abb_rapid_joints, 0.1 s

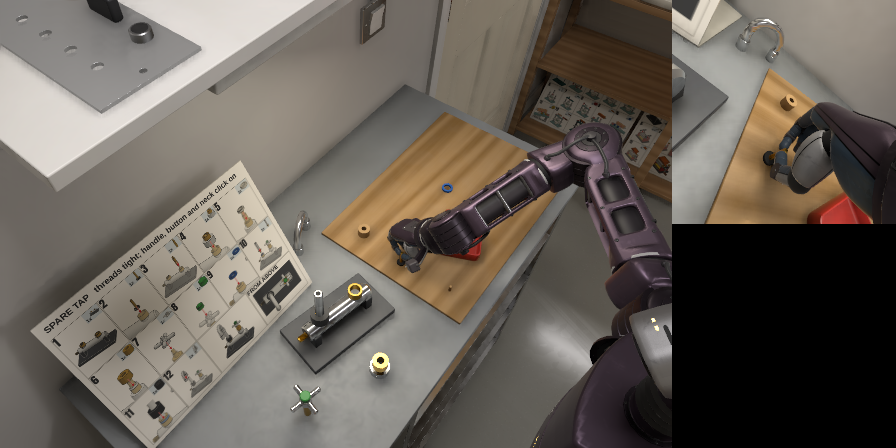R joints 97 54 -117 120 -137 69 -84, 492 -203 32, 0 0 -100, 97 -26 0, 0, tips 15 30 90, 16 45 92, 6 37 59, -8 34 53, -18 33 48. Torso joints 692. Base. Camera 193 365 965, 39 -47 -79, -78 -63 -1
MoveAbsJ [97.4,54.4,-117.4,120.1,-137.0,68.7,-84.2], vmax, fine, tool0;
g_MoveTo 0.0;
Set_thumb [14.5,29.7,90.4];
Set_index [15.7,44.6,92.0];
Set_middle [5.6,36.5,59.0];
Set_ring [-8.0,34.1,52.7];
Set_little [-18.0,33.1,47.6];
Set_torso [692.1];
Set_base [0.0,0.0,0.0];

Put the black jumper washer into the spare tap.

MoveAbsJ [98.5,54.7,-116.9,120.6,-135.6,69.2,-85.0], vmax, fine, tool0;
g_MoveTo 0.1;
Set_thumb [14.8,32.1,89.7];
Set_index [15.7,42.1,90.8];
Set_middle [5.5,36.5,58.9];
Set_ring [-8.1,34.2,52.3];
Set_little [-17.2,33.9,47.1];
Set_base [0.0,-0.1,0.0];
